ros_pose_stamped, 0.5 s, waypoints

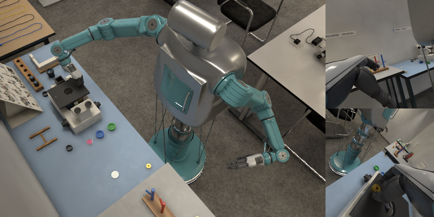R 404 -475 180, 0 0 -100, -7 100 0, 11, tips 14 30 124, 16 66 126, 6 45 69. L 45 399 150, 46 -58 -67, -83 -1 -55, 96, tips 15 12 123, 21 -106 124, 4 -106 125. Base. Camera 735 543 1471, -39 -39 -84, -77 64 6
right_pose: {position: {x: 0.4037, y: -0.4747, z: 0.1797}, orientation: {x: 0.035, y: -0.999, z: -0.002, w: 0.001}}
right_gripper: {position: 0.0108}
right_thumb: {thumb_x: 0.0142, thumb_y: 0.0295, thumb_z: 0.1244}
right_index: {index_x: 0.0159, index_y: 0.0657, index_z: 0.1259}
right_middle: {middle_x: 0.0065, middle_y: 0.0448, middle_z: 0.0690}
left_pose: {position: {x: 0.0453, y: 0.3994, z: 0.1502}, orientation: {x: 0.586, y: -0.703, z: 0.403, w: 0.011}}
left_gripper: {position: 0.0960}
left_thumb: {thumb_x: 0.0152, thumb_y: 0.0120, thumb_z: 0.1231}
left_index: {index_x: 0.0212, index_y: -0.1057, index_z: 0.1242}
left_middle: {middle_x: 0.0041, middle_y: -0.1062, middle_z: 0.1253}
base: {forward: 0.0000, left: 0.0000, turn_left: 0.000}

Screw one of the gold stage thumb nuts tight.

right_pose: {position: {x: 0.4035, y: -0.4749, z: 0.1802}, orientation: {x: 0.035, y: -0.999, z: -0.002, w: 0.001}}
right_gripper: {position: 0.0114}
right_thumb: {thumb_x: -0.0012, thumb_y: 0.0306, thumb_z: 0.1245}
right_index: {index_x: 0.0297, index_y: 0.0641, index_z: 0.1259}
right_middle: {middle_x: 0.0065, middle_y: 0.0448, middle_z: 0.0687}
left_pose: {position: {x: 0.0452, y: 0.3994, z: 0.1501}, orientation: {x: 0.586, y: -0.703, z: 0.403, w: 0.011}}
base: {forward: 0.0000, left: 0.0001, turn_left: 0.000}
